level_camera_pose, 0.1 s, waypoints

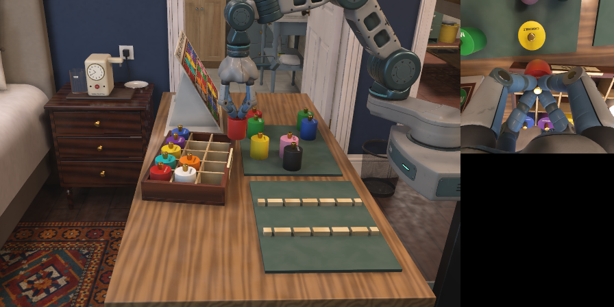R 31 438 1191, 2 100 1, -74 2 -68, 9, tips 0 -14 155, 14 0 154, 0 14 154, -13 0 154. Base. Camera 585, 1 43 90, 100 -2 0
R508609548502600501426502432009t500500500i500500500m500500500r500500500 B500500500

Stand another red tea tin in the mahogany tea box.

R500610540502600501425502434000t500506497i490500495m500490494r510500494
